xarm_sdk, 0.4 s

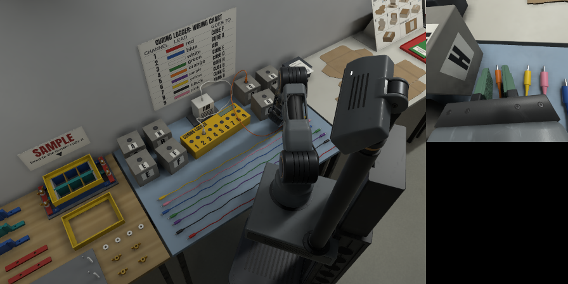R 135 -536 24, -31 -81 -50, -93 36 0, 21. Base. Camera 79 667 1242, 24 -57 -78, -94 -34 -4
arm.set_servo_cartesian([134.9, -536.4, 23.7, 179.9, -60.0, -110.8])
arm.set_gripper_position(193)
base.move(0.0, 0.0, 0.0)

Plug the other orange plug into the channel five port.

arm.set_servo_cartesian([134.9, -536.6, 23.3, 180.0, -60.0, -110.9])
arm.set_gripper_position(3)
base.move(0.3, 0.0, 0.0)
